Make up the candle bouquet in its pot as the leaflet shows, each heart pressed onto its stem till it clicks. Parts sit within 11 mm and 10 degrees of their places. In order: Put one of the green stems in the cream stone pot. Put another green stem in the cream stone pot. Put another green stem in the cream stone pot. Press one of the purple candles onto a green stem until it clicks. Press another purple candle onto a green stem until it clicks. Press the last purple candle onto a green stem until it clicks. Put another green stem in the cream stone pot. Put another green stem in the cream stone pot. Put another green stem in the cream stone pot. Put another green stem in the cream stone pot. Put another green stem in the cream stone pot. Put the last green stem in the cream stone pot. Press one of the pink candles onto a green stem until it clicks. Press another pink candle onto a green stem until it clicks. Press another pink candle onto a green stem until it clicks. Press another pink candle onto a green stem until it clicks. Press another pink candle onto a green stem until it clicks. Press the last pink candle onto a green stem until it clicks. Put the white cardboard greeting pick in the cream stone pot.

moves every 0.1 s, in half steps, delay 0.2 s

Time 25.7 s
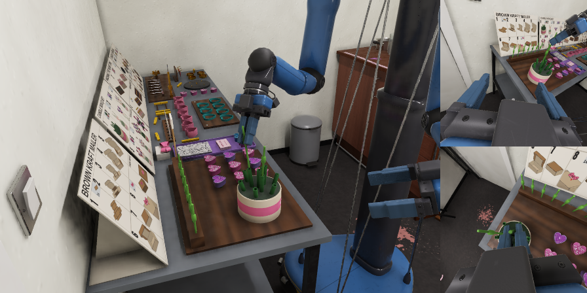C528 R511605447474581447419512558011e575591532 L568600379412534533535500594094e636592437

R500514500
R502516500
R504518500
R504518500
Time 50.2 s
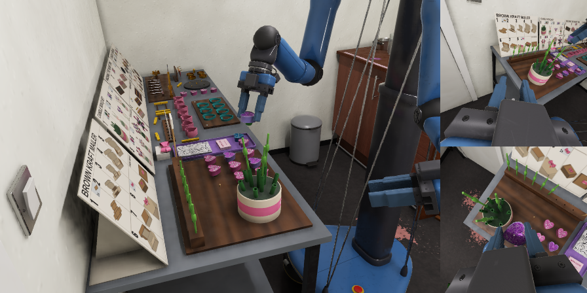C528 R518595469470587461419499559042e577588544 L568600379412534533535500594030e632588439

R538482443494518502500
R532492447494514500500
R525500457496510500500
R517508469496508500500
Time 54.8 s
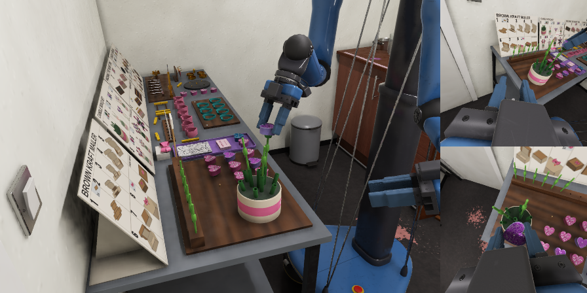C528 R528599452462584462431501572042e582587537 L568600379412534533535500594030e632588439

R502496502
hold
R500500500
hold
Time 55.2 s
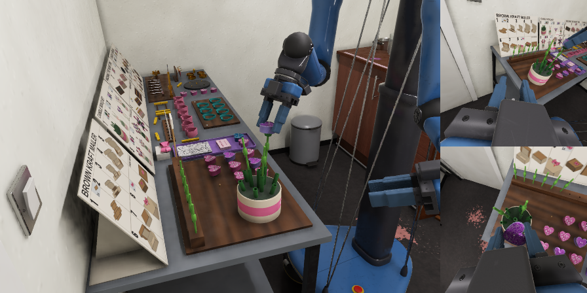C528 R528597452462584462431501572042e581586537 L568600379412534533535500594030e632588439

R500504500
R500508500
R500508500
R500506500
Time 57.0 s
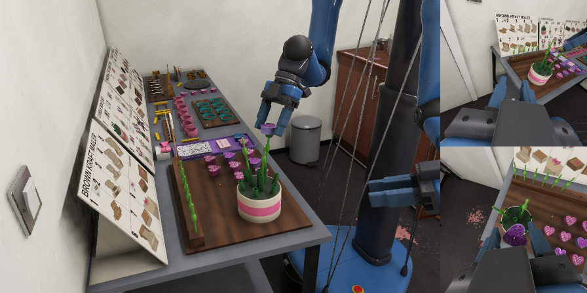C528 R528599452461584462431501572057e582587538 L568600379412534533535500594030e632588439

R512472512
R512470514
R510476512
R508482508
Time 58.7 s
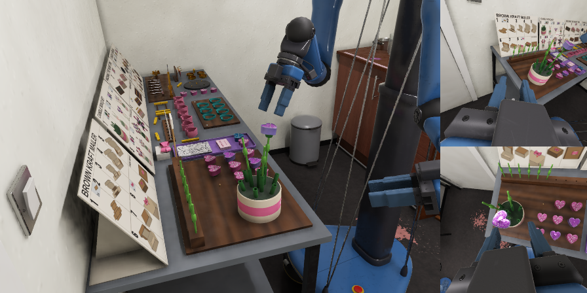C528 R531591467461585465450512586057e584589544 L568600379412534533535500594030e632588439

R489514542498530490500
R489518540498530490500
R489520538498530490500
R487522536498530490500
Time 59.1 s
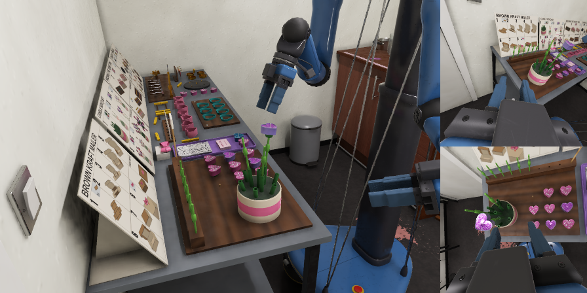C528 R529594477460587472471518594057e585590548 L568600379412534533535500594030e632588439

R485526535500530490500
R485530533502530492500
R487530530502530492500
R485532531502530492500
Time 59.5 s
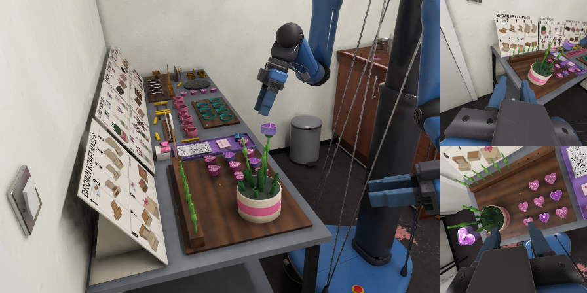C528 R525600485461590480495519598057e585591551 L568600379412534533535500594030e632588439

R483534531502530494500
R483534529504530494500
R483534525504530494500
R483536525504530494500
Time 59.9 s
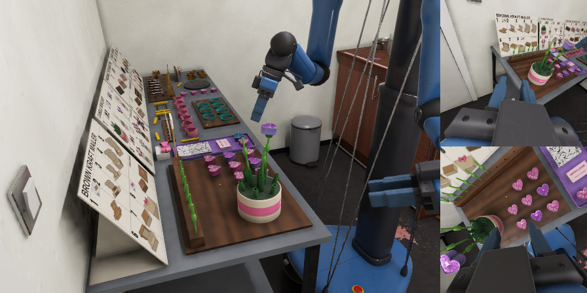C528 R522607491463592491520517597057e585591553 L568600379412534533535500594030e632588439

R483538525506530496500
R483538523506530496500
R483536521506530496500
R481536521508530498500
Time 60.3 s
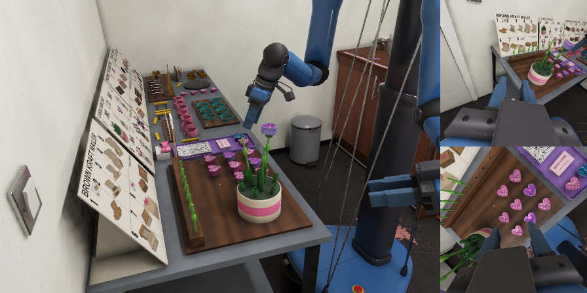C528 R518616497466594503542513590057e584591552 L568600379412534533535500594030e632588439

R483536521508530498500
R485534521508530498500
R485534519508530500500
R483534517508530500500
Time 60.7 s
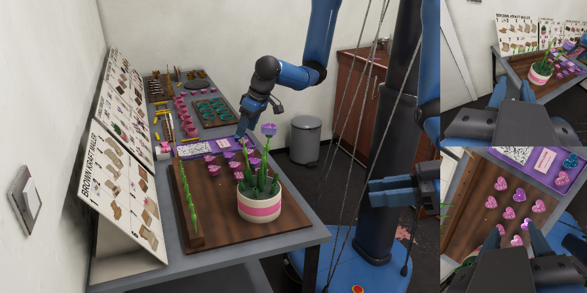C528 R514624501470594516562506578057e581590550 L568600379412534533535500594030e632588439

R481532517508528502500
R482530515510528502500
R484530515510530502500
R482526513510530504500
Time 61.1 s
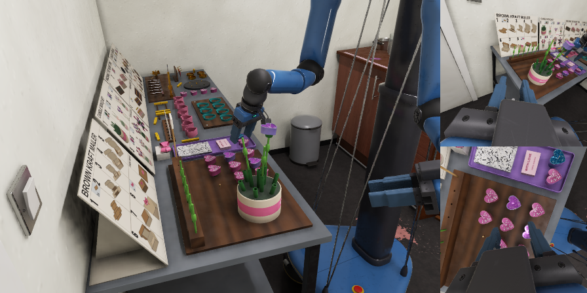C528 R510631505475592529578502562057e577588546 L568600379412534533535500594030e632588439

R484526513510528504500
R484524513510528504500
R484522513512528504500
R486520512512526506500
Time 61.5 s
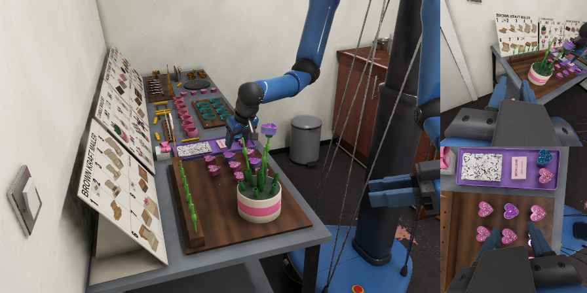C528 R507637508481589542591499542057e572586541 L568600379412534533535500594030e632588439

R486522512510524506500
R489528516508518504500
R491530518504510502500
R495526516
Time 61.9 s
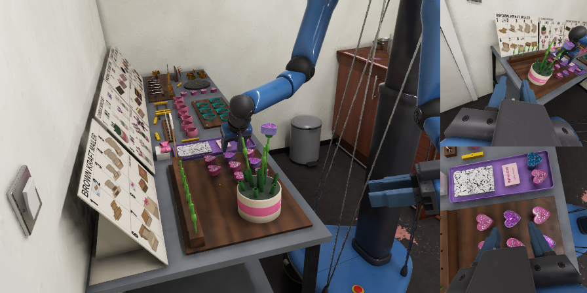C528 R504643511487584552597500525057e566582537 L568600379412534533535500594030e632588439

R496516512500500502500
hold
hold
hold
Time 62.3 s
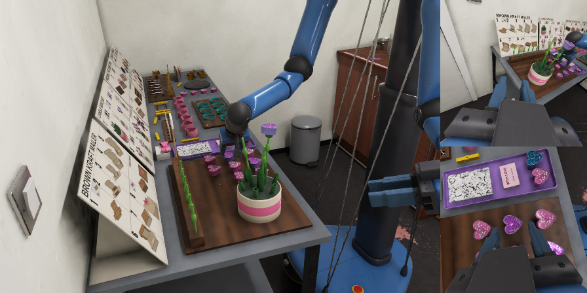C528 R503647513487584553597500524057e566582537 L568600379412534533535500594030e632588439

hold
R500506502
R498512506
R496518512
R495524516
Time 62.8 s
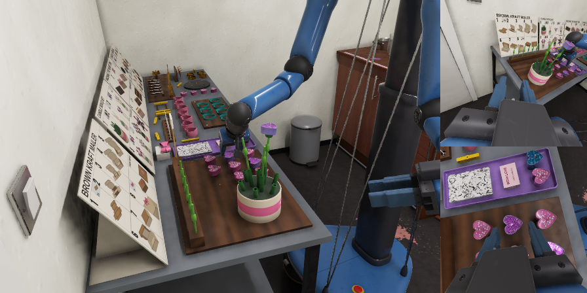C528 R503648513487584553597500524057e566582537 L568600379412534533535500594030e632588439

R495526518
R497524516
R498518512
R498512508
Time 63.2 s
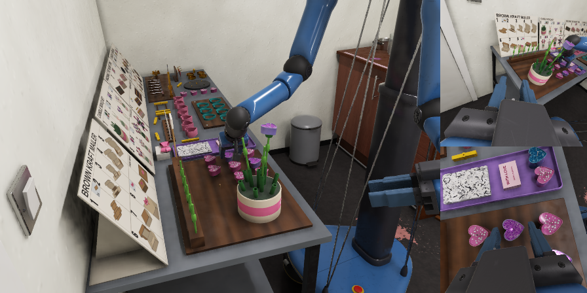C528 R502653517487584553597500524057e565582538 L568600379412534533535500594030e632588439

R500506504
hold
hold
R500498500500500500460
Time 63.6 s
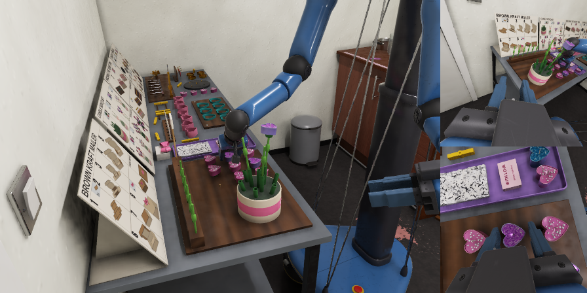C528 R501656518487584553597500524057e565582539 L568600379412534533535500594030e632588439

R500500500500500500460
R500500500500500500460
hold
R500498500500500500460
R500500500500500500490
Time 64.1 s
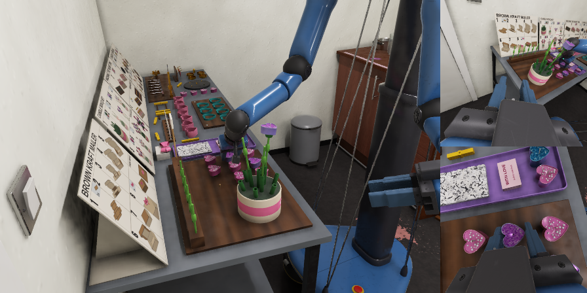C528 R501656518487584553597500524042e565582539 L568600379412534533535500594030e632588439

R500500500500500500490
R500498500500500500490
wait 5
R500492500
R500484500
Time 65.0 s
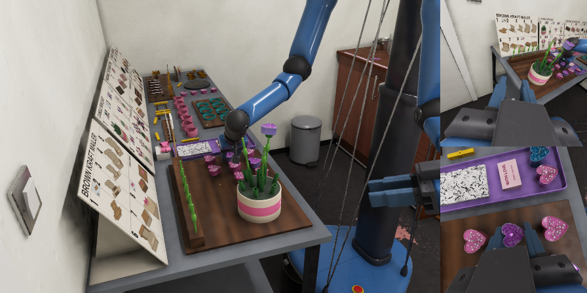C528 R501655518487584553597500524042e565582539 L568600379412534533535500594030e632588439

R500472500
R500460498498498498500
R496450488496494496500
R491442476494488494500
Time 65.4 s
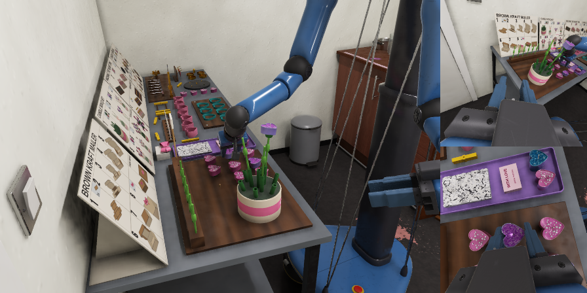C528 R501650518487584552597500525042e566583540 L568600379412534533535500594030e632588439

R489440464490480494500
R486442456488476494500
R486442454488476494500
R484440455488474494500
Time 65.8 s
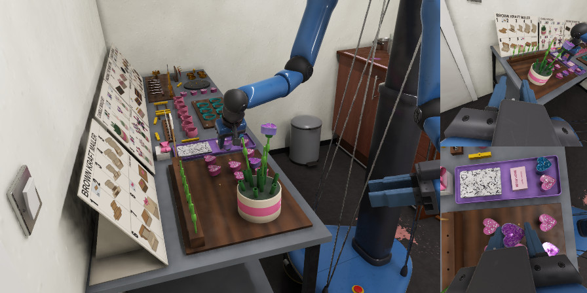C528 R499637511484589543592499538042e566583540 L568600379412534533535500594030e632588439

R486442452490474496500
R488444450490474496500
R488444448490472498500
R490444446492472500500
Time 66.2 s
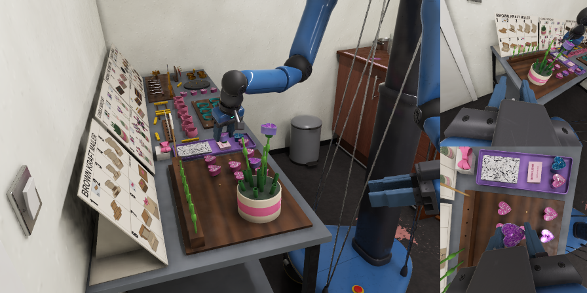C528 R496624500479592532583500556042e564581536 L568600379412534533535500594030e632588439

R496446444492474500500
R500448442494474500500
R504450442496472502500
R508452440496472504500
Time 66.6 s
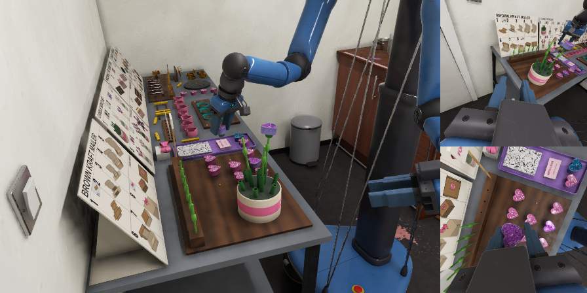C528 R494612488473594521569503572042e562578531 L568600379412534533535500594030e632588439

R512456438498474504500
R516460437500476504500
R520464435502476502500
R524468435502476502500
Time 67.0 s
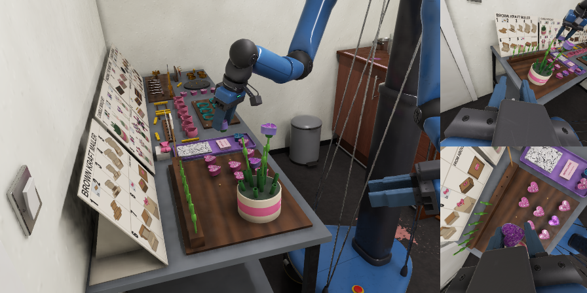C528 R497602474467593514553506585042e562575524 L568600379412534533535500594030e632588439

R526468437504478504500
R530472439506480504500
R530476443506482502500
R528482449504484500500
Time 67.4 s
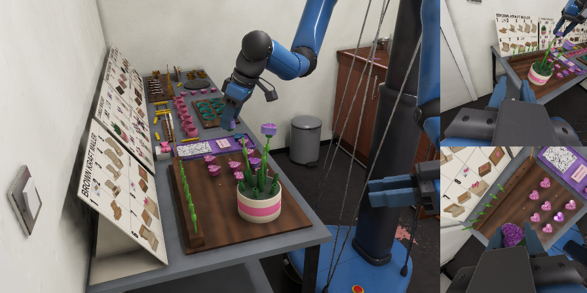C528 R502595459463592512538504593042e564569516 L568600379412534533535500594030e632588439

R523490461502488500500
R517500475502492502500
R510508488
R504512498
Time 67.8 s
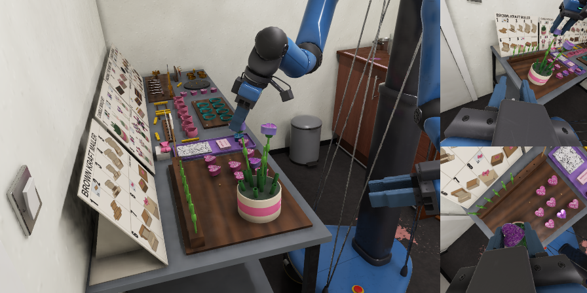C528 R508593450461591510528501596042e566566510 L568600379412534533535500594030e632588439

R502508500
hold
hold
hold
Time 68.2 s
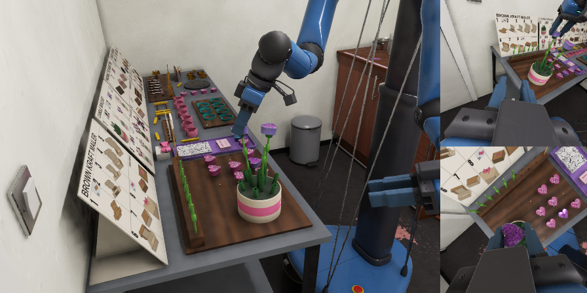C528 R508595450461591510528501596042e566566510 L568600379412534533535500594030e632588439

hold
R500502500
R500508500
R502510502
R502508502
R502506500
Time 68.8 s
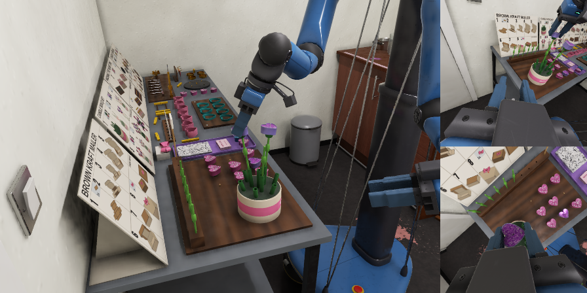C528 R508596450461591510528501596042e567567511 L568600379412534533535500594030e632588439

R502506500
R502506500
R502508500
R502508498
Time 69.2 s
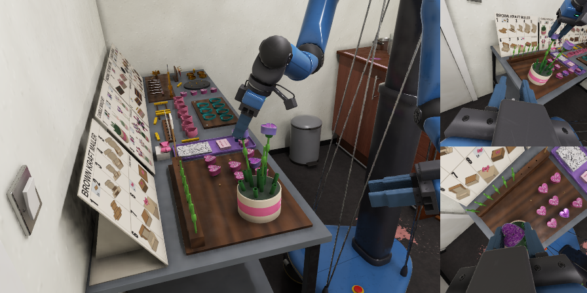C528 R508598450461591510528501596042e567567511 L568600379412534533535500594030e632588439

R502506498
R502506500
R504508502
R504510500
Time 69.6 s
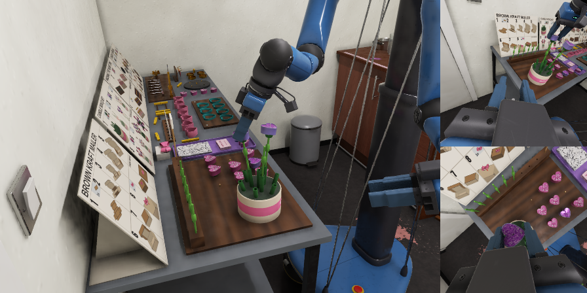C528 R509599449461591510528501596042e567567511 L568600379412534533535500594030e632588439

R504512500
hold
hold
hold
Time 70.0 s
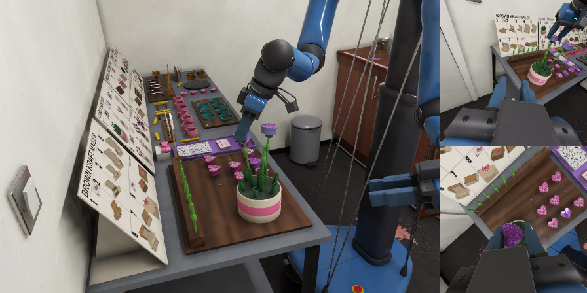C528 R509599450460591510528502596042e568568511 L568600379412534533535500594030e632588439

R500510500
R500506500
R500502500
R500500500
R500496500500500498500
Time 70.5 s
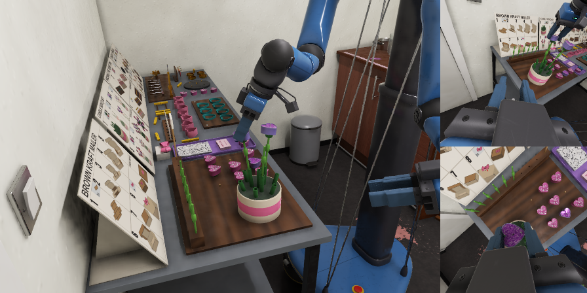C528 R509599449460591511528501596042e567567511 L568600379412534533535500594030e632588439

R500494502
hold
R502496500
hold
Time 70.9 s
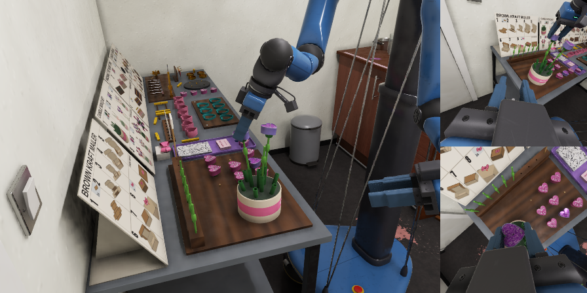C528 R509599450461591511528501596042e567567511 L568600379412534533535500594030e632588439

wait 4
R502498498
hold
hold
R502500500
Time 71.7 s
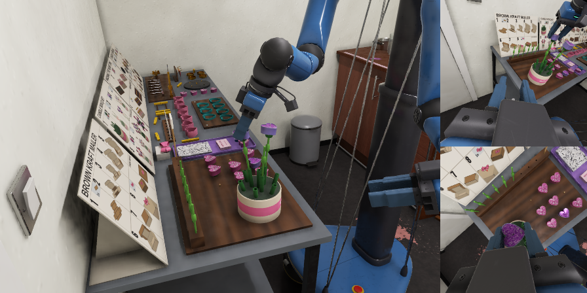C528 R509598450460591511528500596042e567567511 L568600379412534533535500594030e632588439

R502502500
R502504498
R502506498
hold
hold
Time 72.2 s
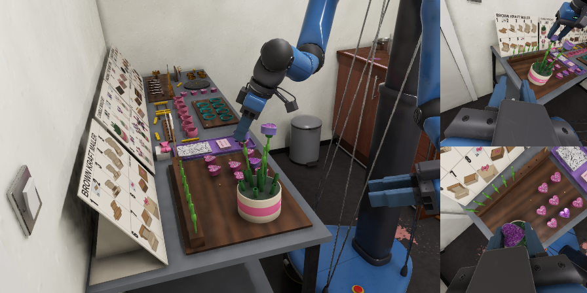C528 R509599450460591511528500596042e567567511 L568600379412534533535500594030e632588439

R502500500498500498515
hold
hold
hold
hold
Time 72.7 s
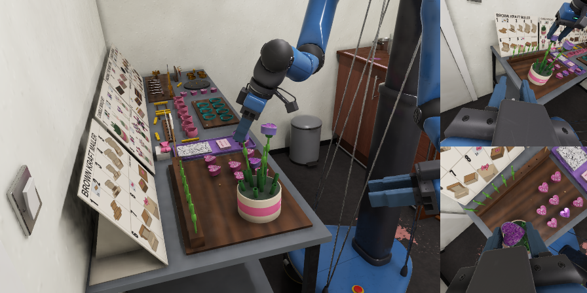C528 R509599449461591511528501596057e567567511 L568600379412534533535500594030e632588439

R502496500
R504490500
R508482498
R510476498
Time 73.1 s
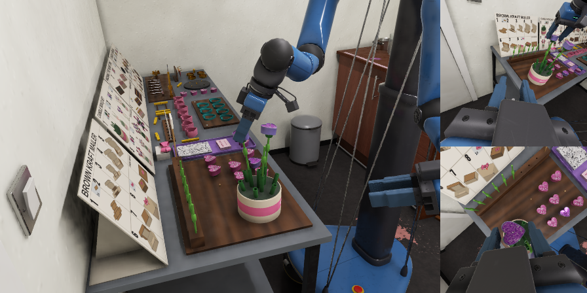C528 R510598449461592510528501596057e567567511 L568600379412534533535500594030e632588439

R512472498
R510472498
R508480498
R506488498
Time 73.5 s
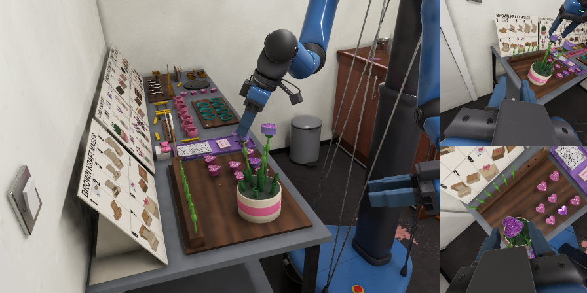C528 R512593449461592510528501596057e568566510 L568600379412534533535500594030e632588439

R502494500
hold
hold
hold
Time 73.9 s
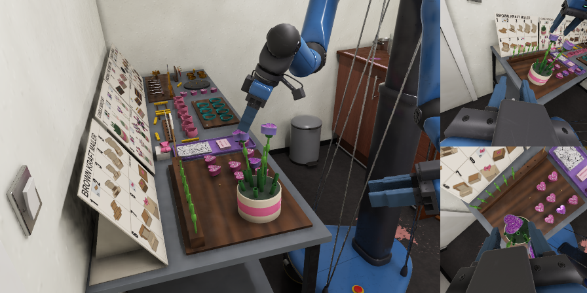C528 R513591448461592510528501596057e568566509 L568600379412534533535500594030e632588439

hold
R500498506498502502500
R500496512496504504500
R497492522492506506500
R495488530488508508500
R495490542486512510500
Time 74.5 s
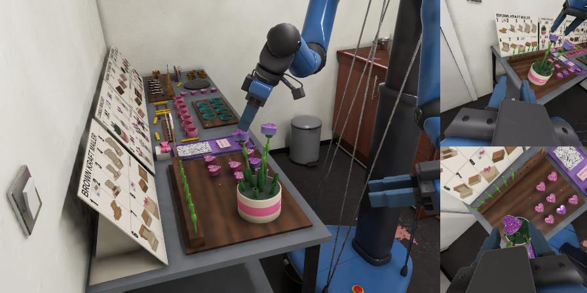C528 R513590450459591509530504595057e569568512 L568600379412534533535500594030e632588439

R494492552482516513500
R498500562480518511500
R502512568482520509500
R504524570486520506500
